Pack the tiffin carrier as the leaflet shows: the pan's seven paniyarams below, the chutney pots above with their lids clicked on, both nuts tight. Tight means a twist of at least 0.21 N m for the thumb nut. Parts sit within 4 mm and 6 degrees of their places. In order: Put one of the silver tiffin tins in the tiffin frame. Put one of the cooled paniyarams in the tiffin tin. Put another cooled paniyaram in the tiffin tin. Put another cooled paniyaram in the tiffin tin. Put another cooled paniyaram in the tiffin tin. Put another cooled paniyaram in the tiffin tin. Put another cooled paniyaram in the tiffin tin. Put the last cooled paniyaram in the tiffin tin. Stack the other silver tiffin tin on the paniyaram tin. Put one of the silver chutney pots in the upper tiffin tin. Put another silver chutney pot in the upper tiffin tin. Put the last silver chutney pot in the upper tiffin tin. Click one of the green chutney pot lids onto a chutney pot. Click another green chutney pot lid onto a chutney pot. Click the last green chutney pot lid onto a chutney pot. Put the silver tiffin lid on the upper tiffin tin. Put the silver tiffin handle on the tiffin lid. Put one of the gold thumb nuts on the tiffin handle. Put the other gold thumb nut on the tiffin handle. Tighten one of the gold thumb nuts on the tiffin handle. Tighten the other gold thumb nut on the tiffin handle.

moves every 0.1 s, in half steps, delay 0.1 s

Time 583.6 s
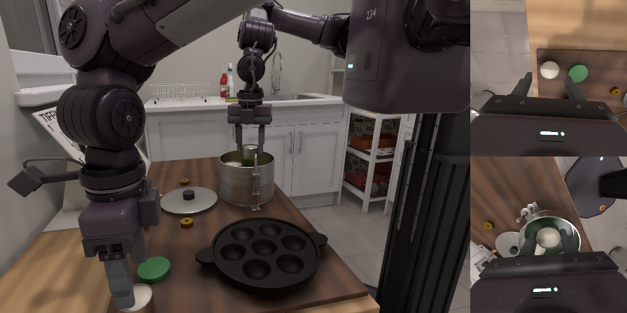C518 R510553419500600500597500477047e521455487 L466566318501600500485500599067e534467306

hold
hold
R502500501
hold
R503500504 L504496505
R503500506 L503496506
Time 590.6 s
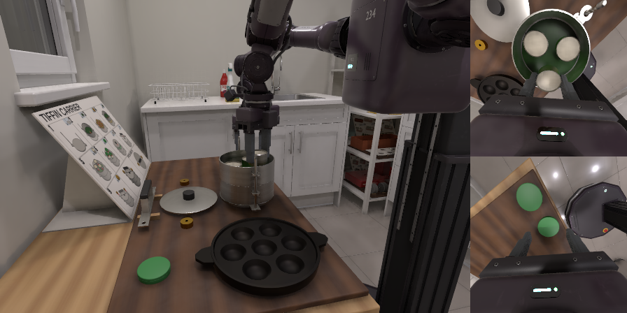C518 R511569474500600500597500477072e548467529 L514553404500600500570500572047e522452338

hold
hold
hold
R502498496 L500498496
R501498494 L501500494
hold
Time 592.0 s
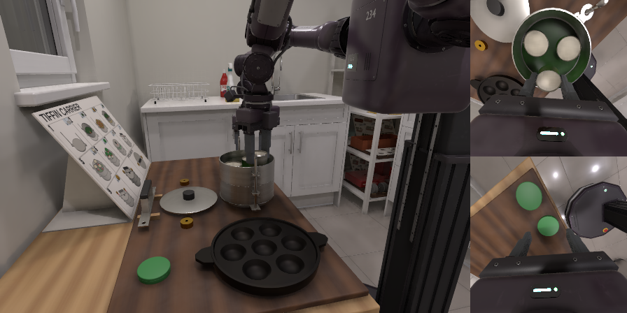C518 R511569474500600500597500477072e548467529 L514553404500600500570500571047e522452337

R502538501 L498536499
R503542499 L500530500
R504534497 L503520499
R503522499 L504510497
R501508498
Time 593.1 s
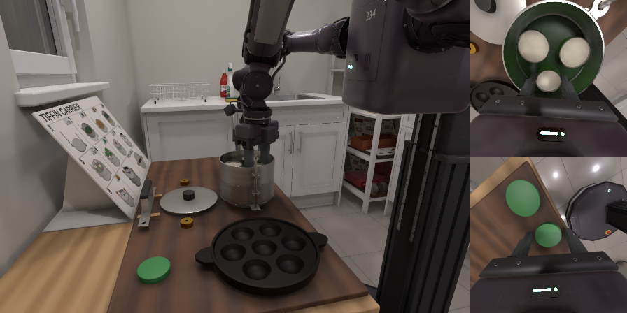C518 R511580474500600500597500477061e546474528 L513562404500600500570500571047e520457339

hold
hold
R501498498500500500493
R501498498500500500504
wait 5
R502482496 L502480496
R503460495 L502460496
R504436488 L503452499
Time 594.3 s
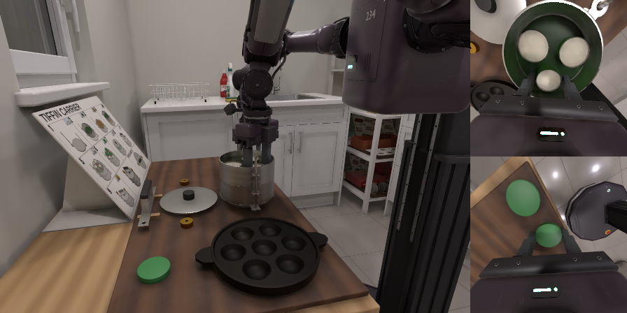C518 R511580474500600500597500477054e546473529 L513562404500600500570500571055e520456339

R500418478e498466495 L503454499e510472498
R500410457e481458481 L496458495e511472497
R498410434e466452466 L488466489500498500517
R499422416e452440446 L480478483
R498432404e446432429 L473490479
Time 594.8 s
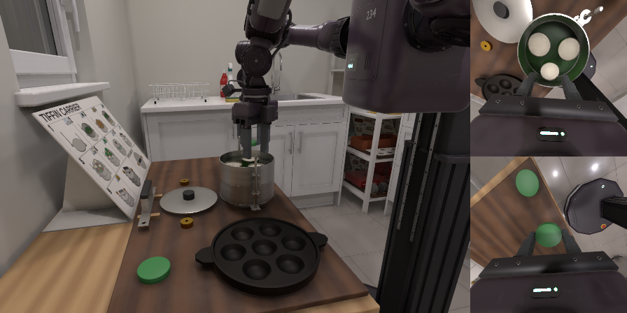C518 R511560467500600499597500477054e544464526 L512550404500600500570500571055e523449336

R498438400e450432418 L466498471
R498440400500498500500 L460502464
R501442399e464452418 L450506445
R501448402e473450414 L440508424500498500500
R500470412e475468422 L437510409
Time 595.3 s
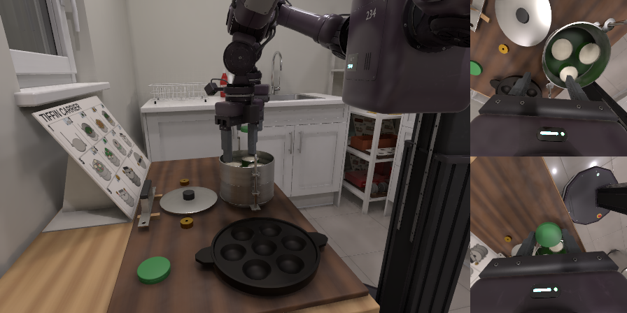C518 R510542441500600500597500477054e532447504 L503548396500600500570500572072e525449330

R497494427e473494434 L437510400
R500526448e472514450 L436510397
R500548469 L436510397499498502500
R500548487 L437510400e509524469
R502536496 L439512401e503530477
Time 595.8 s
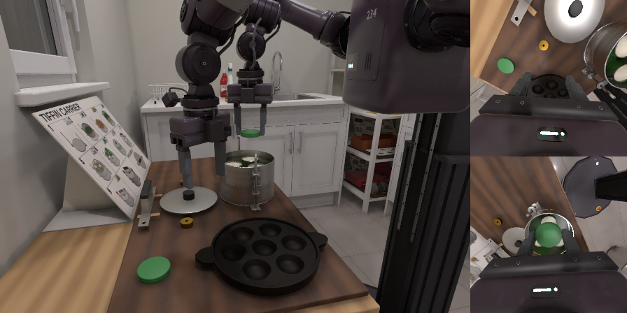C518 R510542420500600501597500478054e525445488 L483552366500600500569499573072e531451317

R504518502 L442518403500498500500e498532486
L445526411e493538492
L459546431497498501500e485542503
L475560458e483548507
R501500503 L489554483e487548504
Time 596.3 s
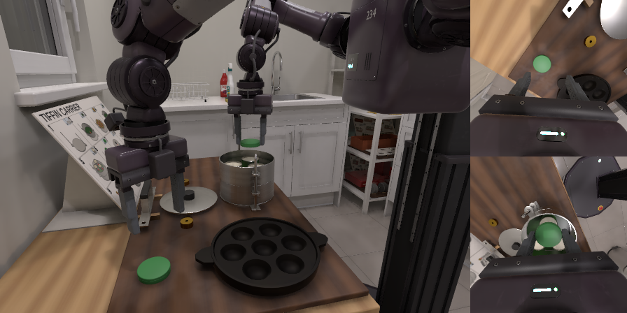C518 R510547420500600500597500478054e523447487 L468559341501600500568499574072e531461313

L497538496
L502518501
L504504502
hold
hold
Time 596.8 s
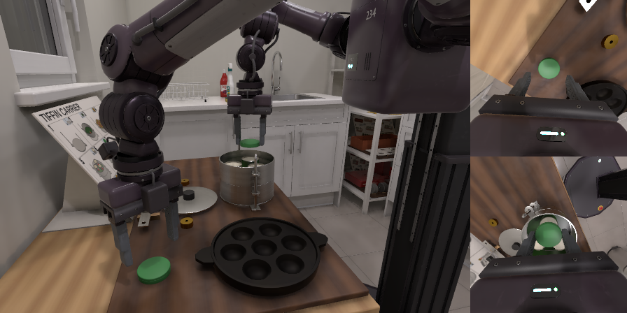C518 R510547420500600500597500478054e523448487 L466569338500600500567500574072e529467313

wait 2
R503500504 L503496504
L503496506
R503498504
R503498504
hold
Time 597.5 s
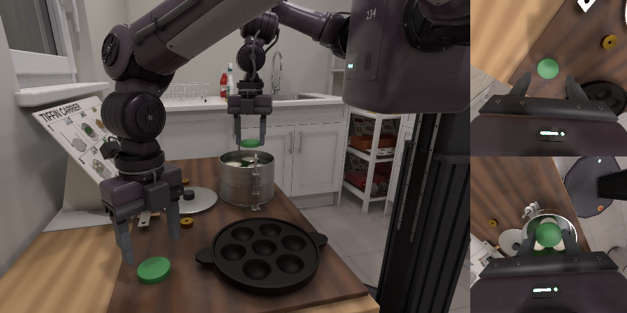C518 R510547420500600500597500478054e523448487 L466568339500600500567500574072e529467313

hold
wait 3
R504518502 L499512502
R504538502 L499528502
R501544503 L499540502
R501538503 L499542502
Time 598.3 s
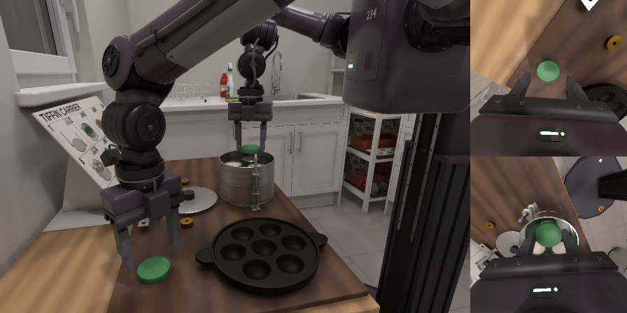C518 R510552420500600500597500478054e522450486 L465573339501600500567500574072e528469314

R504528502 L502536501
R504520502 L504522502
R502514501 L504508502
R502512501
R501512503 L501500503
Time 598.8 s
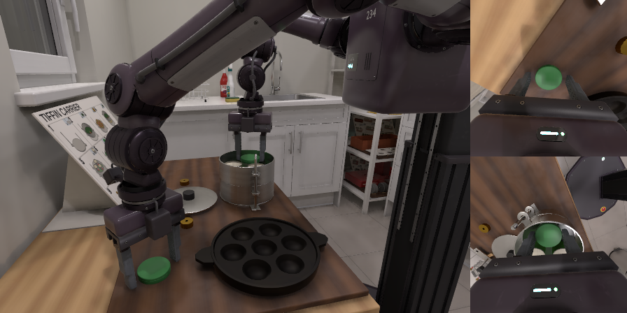C518 R510558420500600500597500478054e520454485 L465580339500600500567500574072e527474316

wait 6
L500498500
hold
hold
hold
R504512502500498500515 L502498501500500500476
R504512502500498500508
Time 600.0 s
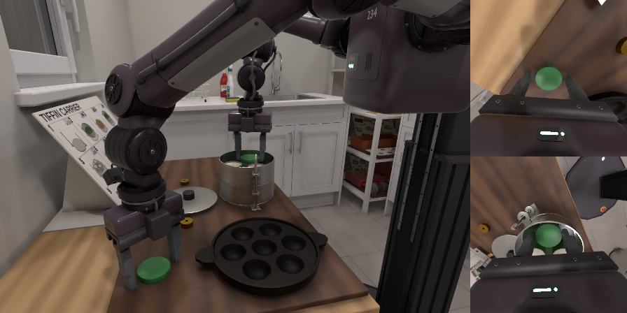C518 R510558420500600500597500478054e520455485 L465580339500600500567500574072e526474316

R503512504500500500500
hold
R502498501
L504496502
hold
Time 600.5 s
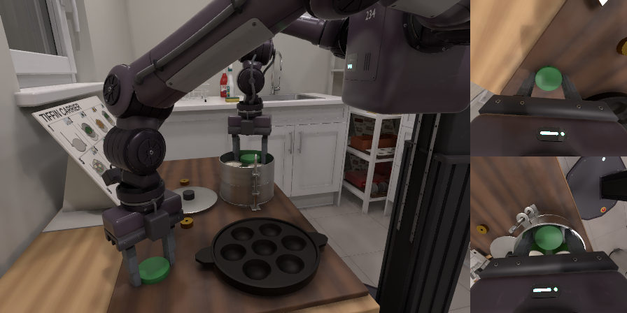C518 R510560420500600500598500478062e520455485 L465580339500600500567500574053e526474316

L502498501500500500493
R502488501e504488497 L504488502500500500504
R502470501 L504470505
R504458502 L510446512
R504458502 L519424524
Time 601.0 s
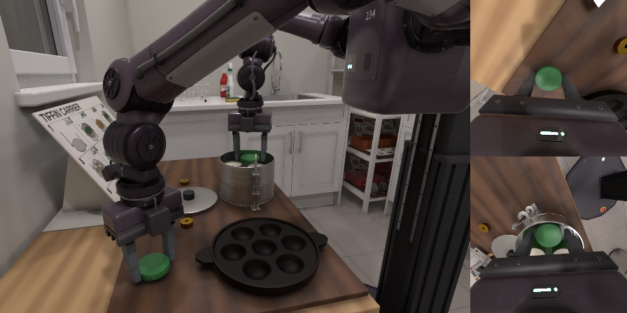C518 R510558420500600500598500478062e521453485 L465578339500600500567500574053e527472315

R502456505 L536420543
R502452510500498500500 L551428567
R501448525500490500511 L563440582
R501450550500482500500e531470545 L568448590e501472507
R500464579500472500500e540476566 L570452590e496472516
